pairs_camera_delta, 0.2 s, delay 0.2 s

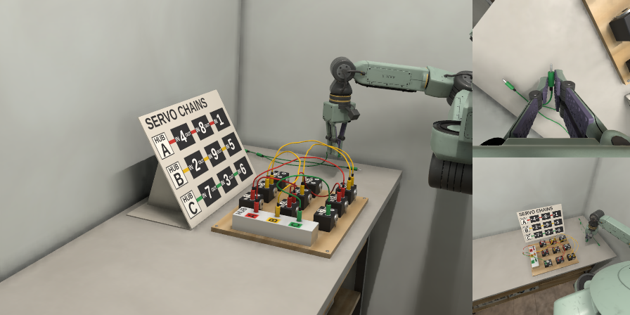R 305 -25 1779, -3 95 31, -89 12 -44, 10. Base. Camera 604, 3 -95 -30

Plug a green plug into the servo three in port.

position x=-70 y=-2 z=+18 rotation rx=+2.4 ry=+15.6 rz=+6.0 grip=-2 | base forward=+0 left=+0 turn_left=+0.0
